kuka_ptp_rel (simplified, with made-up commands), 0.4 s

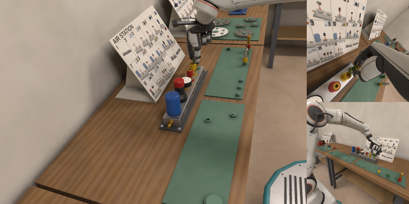R joints 6 13 88 -56 73 49, 665 -169 91, 0 -1 -100, 45 -90 1, 20, tips 20 46 176, 34 87 178, 9 88 178, -15 61 79, -31 60 72. Torso joints 249. Base. Camera 396 801 598, 38 -72 -58, -92 -37 -13

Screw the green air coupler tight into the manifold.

PTP_REL {A1 6.79, A2 -5.40, A3 6.62, A4 23.81, A5 -20.93, A6 -32.39}
GRIP(27.8)
SET_thumb({thumb_x -0.1, thumb_y -3.9, thumb_z -0.1})
SET_index({index_x -0.1, index_y 3.4, index_z -0.2})
SET_middle({middle_x 0.4, middle_y 3.4, middle_z 0.0})
SET_ring({ring_x 0.4, ring_y -0.5, ring_z 1.4})
SET_little({little_x -0.9, little_y 0.4, little_z 1.2})
